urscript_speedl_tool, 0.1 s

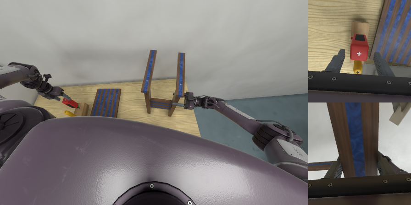R 136 612 318, -99 -2 14, -14 -1 -99, 64. L -644 649 337, 0 100 1, 100 0 8, 62. Base. Camera 892, 0 90 43, 100 0 0

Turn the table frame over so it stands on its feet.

speedl(in_tool([0.000, 0.000, 0.000, 0.00, 0.00, 0.00]), a=5) # right
rq_move(130) # right
speedl(in_tool([-0.075, 0.192, -0.130, -0.44, -0.28, -0.34]), a=5) # left
rq_move(38) # left
set_base([0.000, 0.000, 0.00])
